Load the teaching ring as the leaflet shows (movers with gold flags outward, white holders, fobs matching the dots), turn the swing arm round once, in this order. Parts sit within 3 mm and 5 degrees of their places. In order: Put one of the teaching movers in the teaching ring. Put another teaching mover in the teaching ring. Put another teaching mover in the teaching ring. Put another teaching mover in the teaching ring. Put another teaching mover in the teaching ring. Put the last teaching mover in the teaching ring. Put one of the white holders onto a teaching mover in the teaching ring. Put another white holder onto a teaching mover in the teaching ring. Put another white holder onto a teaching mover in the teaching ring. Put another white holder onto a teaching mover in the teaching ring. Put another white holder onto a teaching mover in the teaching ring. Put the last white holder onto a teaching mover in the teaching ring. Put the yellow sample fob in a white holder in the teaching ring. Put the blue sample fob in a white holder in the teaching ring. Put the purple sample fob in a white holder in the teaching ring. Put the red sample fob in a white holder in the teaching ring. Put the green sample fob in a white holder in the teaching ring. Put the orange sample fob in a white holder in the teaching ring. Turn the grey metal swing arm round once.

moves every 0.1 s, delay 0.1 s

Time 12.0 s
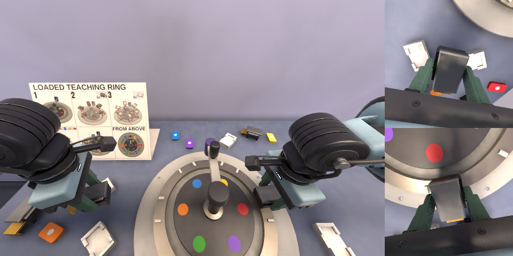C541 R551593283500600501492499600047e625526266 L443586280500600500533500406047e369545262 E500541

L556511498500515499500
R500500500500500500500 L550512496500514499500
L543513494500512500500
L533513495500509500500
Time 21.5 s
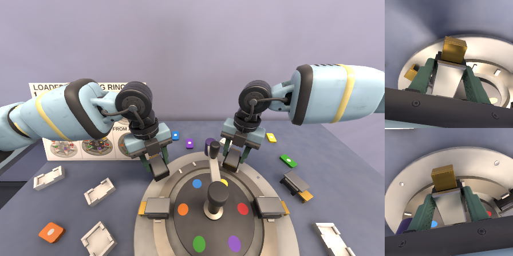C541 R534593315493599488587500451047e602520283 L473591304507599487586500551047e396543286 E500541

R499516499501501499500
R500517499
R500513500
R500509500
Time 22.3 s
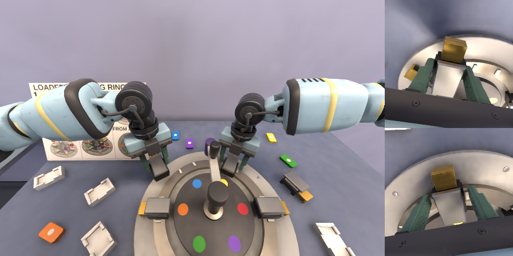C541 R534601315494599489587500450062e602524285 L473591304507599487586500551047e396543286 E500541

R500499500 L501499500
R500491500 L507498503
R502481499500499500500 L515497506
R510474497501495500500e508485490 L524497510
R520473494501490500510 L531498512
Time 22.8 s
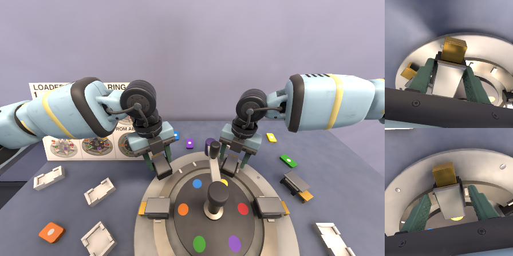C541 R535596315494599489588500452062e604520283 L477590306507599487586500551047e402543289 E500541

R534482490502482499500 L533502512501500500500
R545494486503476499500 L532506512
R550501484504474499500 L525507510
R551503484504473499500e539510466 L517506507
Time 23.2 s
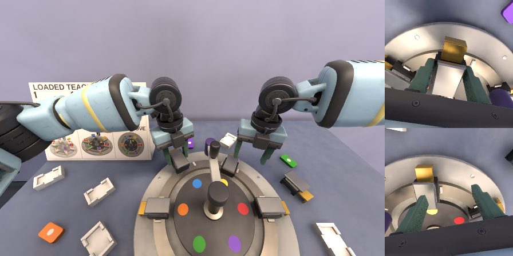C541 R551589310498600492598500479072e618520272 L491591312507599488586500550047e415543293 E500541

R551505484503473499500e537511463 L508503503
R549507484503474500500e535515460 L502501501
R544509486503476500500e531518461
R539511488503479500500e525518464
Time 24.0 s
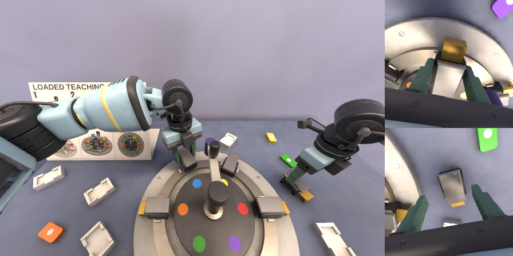C541 R584595300500600500592500539072e639532246 L494592313507599488586500551047e417544294 E500541

hold
hold
R501509501 L500510500
R501518502 L500519501
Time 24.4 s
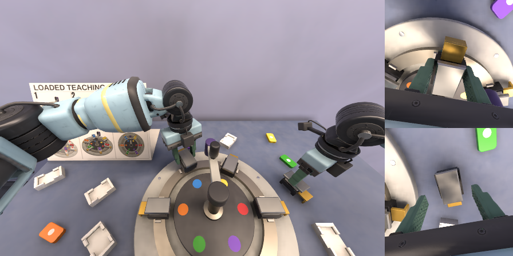C541 R585597300500600500591500541072e639535246 L494593313507599488586500551047e417545294 E500541

R501522501 L500520501
R500521500 L500514500
R500516500 L500509499
R500510500501500500466 L500506500500500500515
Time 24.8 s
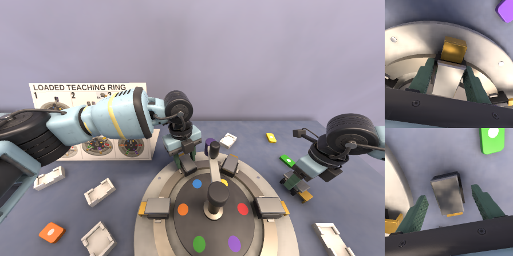C541 R585606300500600499591500541072e639537247 L494601313507599488586500551047e417549294 E500541

R500505500
L500501500
hold
hold
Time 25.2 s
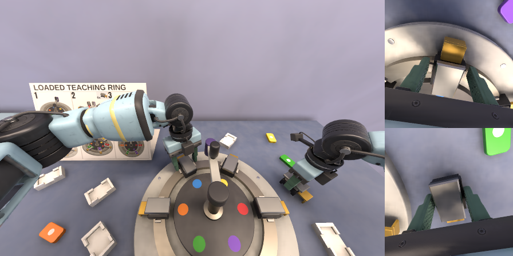C541 R585608300500600500591500541047e639538247 L494602313507599488586500551062e417549294 E500541

hold
R499498500 L500498500
R497490499 L500490500
R493479498 L499480499
R483471496500499500500e495487507 L491473496500503500500
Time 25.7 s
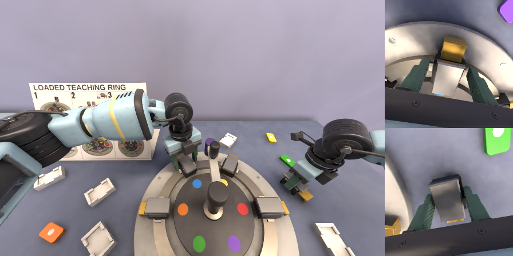C541 R584606300500600500591500541047e639537247 L494601313507599488586500551062e417548294 E500541

R472465494500498500500e491480513 L480471492501506500510
R464462492500498500500 L465481486501510501500
R460461490499497500500 L453494480502513501500
R457461490499497500500 L449498479502515501500e451497479
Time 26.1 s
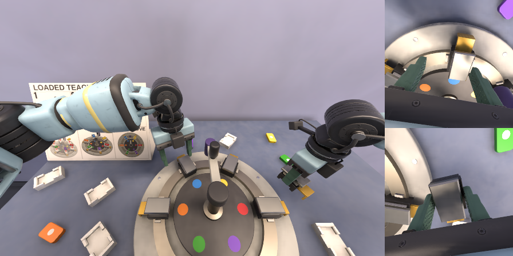C541 R571590297500600501590500543047e634527254 L483590308505599489592500540072e404543289 E500541

R455464489500497500500 L448498479502516501500e454496476
R454466489500497500500 L449497478502516501500
R453468489499497500500e469478528 L449497478502515501500
R455473490499497500500e469481526 L449499479502515501500
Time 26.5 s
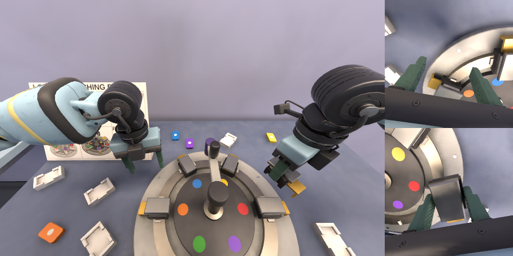C541 R554575293500600501588500547047e625518263 L463589300502600492598499520072e388542281 E500541

R459479491500497500500e468482522 L449502479501515500500
R468485492 L449504479501515500500
R477491494500499501500 L449505479502515501500
R488496497 L450507479502515501500
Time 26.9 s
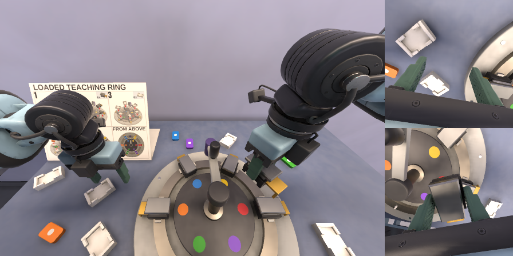C541 R535565288501600500587499550047e610510273 L438590290500600495600499495072e366544257 E500541

L451509479502515500500
L455511481502514500500
L461511483502512500500
L471510487501509500500
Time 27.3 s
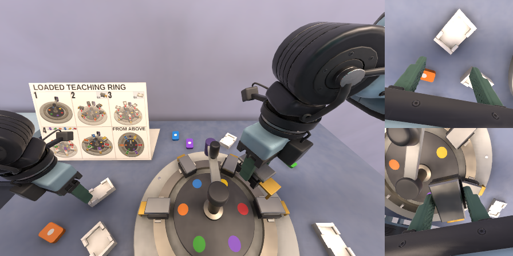C541 R533565288500600500586500550047e609509274 L417594281500600499596500473072e356545231 E500541

L480508492501506500500
L489505496
L497502499500501500500
R500499500
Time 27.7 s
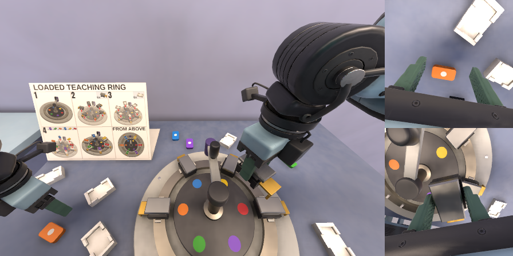C541 R533565288500600500586500550047e609509274 L410597278500600500594500466072e354545224 E500541

hold
B499500500
B491500500
B478500500
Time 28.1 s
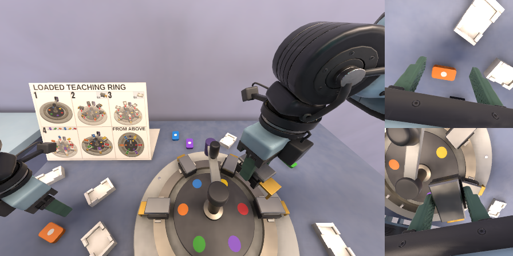C542 R533565288500600500586500550047e609509272 L410597277500600500594500466072e354545222 E500541

B463500500
B451501500
B445501500
B445500500
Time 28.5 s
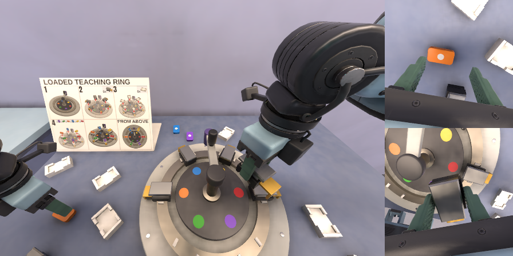C541 R533565288500600500586500550047e609509270 L410597278500600500594500466072e354545221 E500541

B449500500
B459501500
B472501500
B487500500
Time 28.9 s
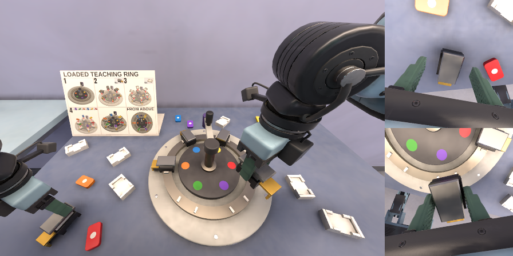C541 R533565288500600501586500550047e609510275 L410597278500600500594500466072e354545225 E500541

hold
hold
hold
hold
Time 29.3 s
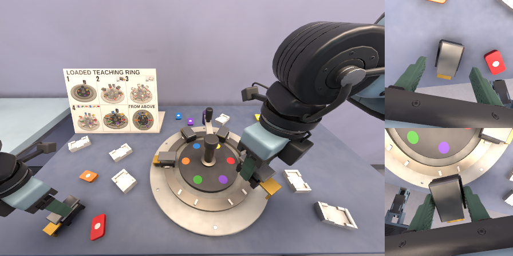C542 R533565288500600500586500550047e609509273 L410597277500600500594500466072e354545223 E500541

hold
hold
hold
R500509500
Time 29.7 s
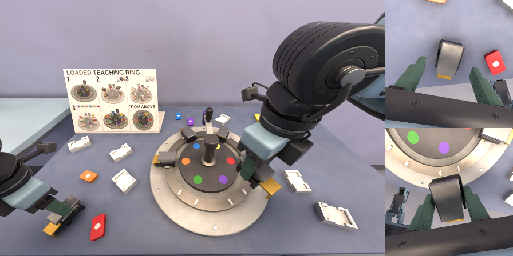C541 R533565288500600500586500550047e609509274 L410597278500600500594500466072e354545224 E500541

R500521500
R500533500
R500540500
R500544500e499517509
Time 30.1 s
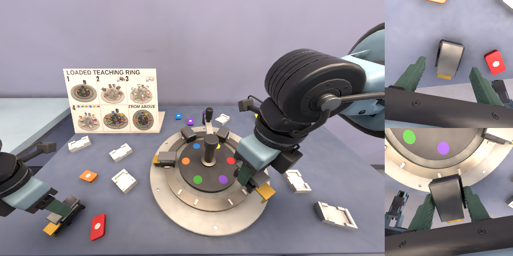C541 R533574288500600500586500550047e609513276 L410597278500600500594500466072e354545224 E500541

R500542500
R500533499
R500523499
R500511500
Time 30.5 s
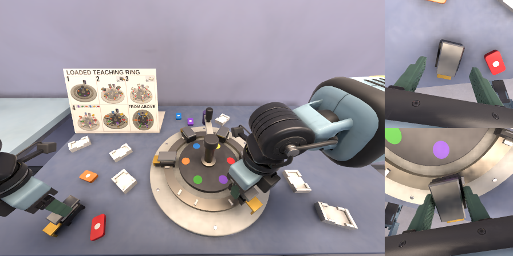C541 R533593288500600500586500550047e608522280 L410597278500600500594500466072e354545224 E500541

hold
hold
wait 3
R500499501
hold
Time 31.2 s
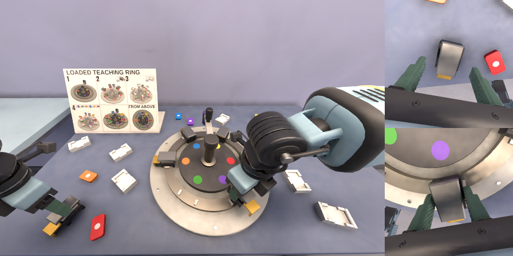C541 R533594288500600500586500550047e608523280 L410597278500600500594500466072e354545224 E500541

hold
hold
R500507499 L500509500
R500513499 L501518500
R500514499 L500521500
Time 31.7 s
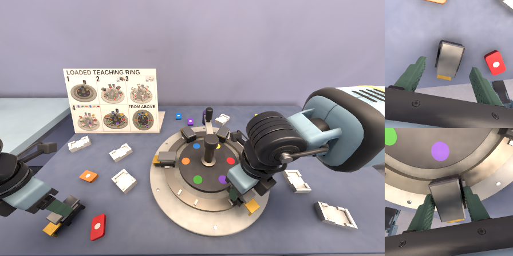C541 R533596288500600500586500550047e608524281 L410598278500600500594500466072e354545224 E500541

R500512500 L500520500
R500509500 L500516500
R500506500500500500515 L500511500500500500466
R500503500
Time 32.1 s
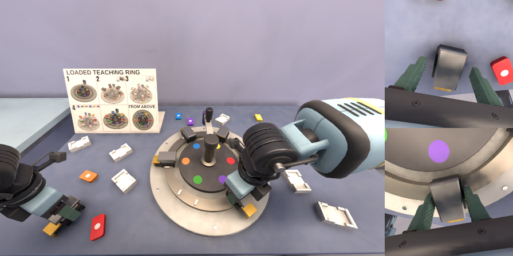C541 R533601288500600500586500550047e608527282 L410607278500600500594500466072e354547224 E500541

hold
L500500500
hold
hold
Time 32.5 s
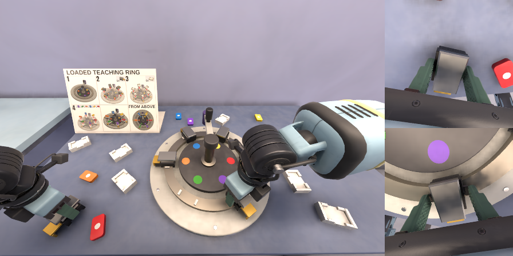C541 R533602288500600500586500550062e608527282 L410608278500600500594500466047e354547224 E500541

R500499500 L501499500
R500490500 L504491500
R502480499e504487494 L510483501
R512473498500497500500e513485486 L524480502500501500500
R524473497500492500510e525489477 L537480503500503500500
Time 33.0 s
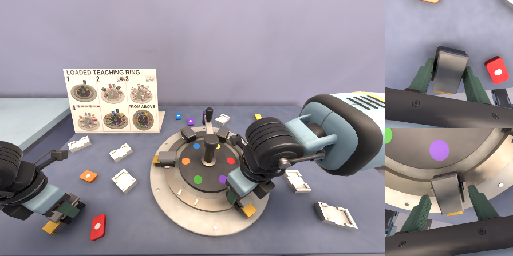C541 R536594287500600500585500552062e611523279 L415603278500600500594500465047e355547229 E500541

R539482495500487500500e538499467 L547481505500503500500
R551493493500484500500e547510457 L552483506500503500500
R556498492500483500500e547516450 L555486505500503500500
R557498491500482500500 L555488505500503500500e537497561
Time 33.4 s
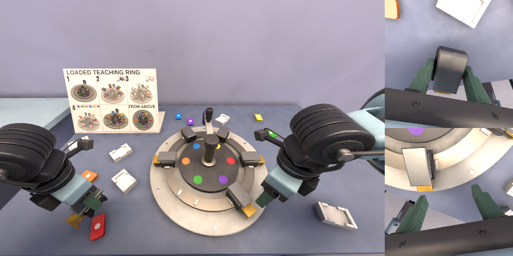C541 R556589285499600500572500570072e629526261 L437595280500600500592500461047e365547254 E500541

R556499492500482499500 L555490505500503500500e541496557
R556502492499482499500 L556492505500503500500e547495553
R556505492499482499500 L556495506500503500500e550495547
R555508492500482499500 L556497506500503499500
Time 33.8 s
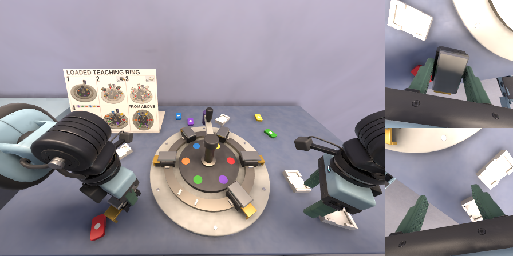C541 R581590281499600500550501587072e643537236 L462592283499600500590501457047e385545278 E500541

R550511493500483499500 L555500505500503499500
R544512494500486499500 L554502504500503500500
R534511495500490499500 L551504504500503500500
R522510497500493500500 L545506504
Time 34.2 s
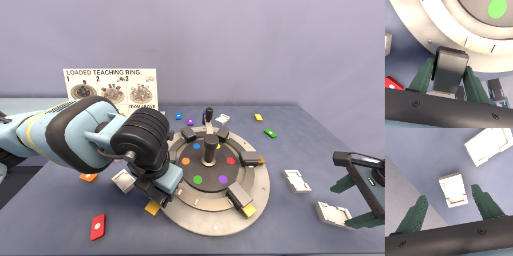C541 R600595278500600499531501595072e646546217 L485593285499600500588501453047e409546291 E500541

R511506499500496500500 L533507504500502499500
L522506503
L511503502
hold
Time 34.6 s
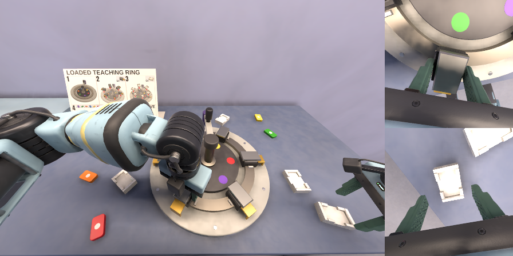C541 R603596278500600499527501596072e646547215 L496595286500600499587500451047e420547294 E500541

hold
hold
hold
R501516500 L500506499
R501531500 L500512498
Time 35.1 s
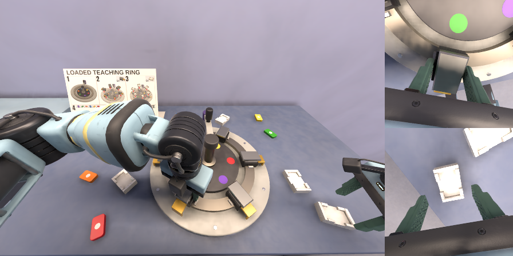C541 R603597278500600500527500596072e647548215 L496595286500600500587500451047e419548294 E500541

R501531500 L500514499
R501523500 L500512500
R500516500 L500509500
R500510500501501500466 L500506500500500500515e499500500
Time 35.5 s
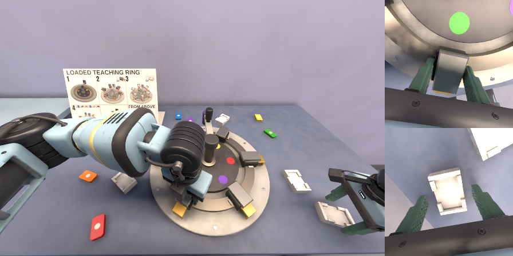C541 R603609278500600499527501596072e646548215 L496601286500600499587500451047e419551294 E500541

R500505500 L500503500
R500501500500500500500
R500500500
R499498500 L500498500
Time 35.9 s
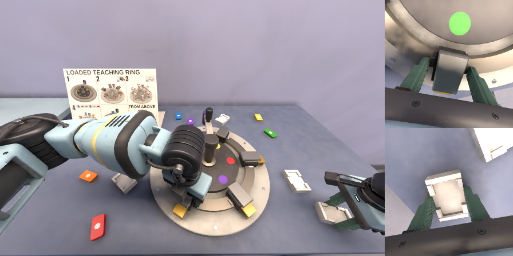C541 R603611278500600500528500596047e646548215 L496602286500600499587500451062e419551294 E500541

R497491500500501500500 L500490500
R492483501500503500500 L498480500500499500500
R479479503500506500500 L491473502500493500500
R467477505500510500500 L481472505500486499510
